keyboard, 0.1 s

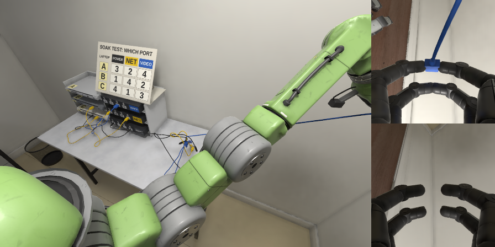R 565 403 178, 52 79 31, -50 -1 86, 20, tips 18 -18 131, 18 18 130, -18 18 131, -18 -18 131. L 516 247 327, 78 62 -6, 8 0 100, 14, tips 18 13 130, 18 -17 130, -18 -5 131, -18 5 131. Base. Head 25 41. Camera 1600, -1 66 75, 100 1 0

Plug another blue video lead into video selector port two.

R> a4 r1 w2 L> a4 r1 w2 x14 B 0 1 0.0
